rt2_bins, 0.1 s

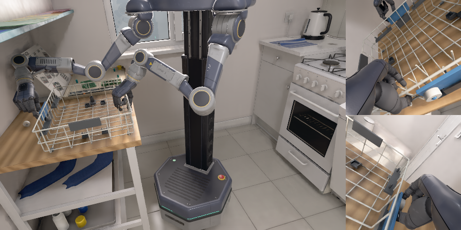R 559 -438 915, 5 19 -98, 66 73 17, 12, tips 15 28 124, 15 65 125, 6 44 63, -10 41 57, -22 41 52. L 330 -162 897, 0 0 -100, -76 65 0, 10, tips 15 -29 124, 15 -64 125, 6 -43 75, -10 -40 66, -21 -39 59. Base. Camera 924 474 1328, -73 -47 -50, -51 86 -6

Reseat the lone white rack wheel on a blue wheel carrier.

0 129 127 128 128 128 128 255 128 128 128 128 128 128 128 129 128 128 129 127 128 129 127 128 128 128 128 128 128 228 128 128 128 128 128 128 128 128 128 128 128 128 128 128 128 128 128 128
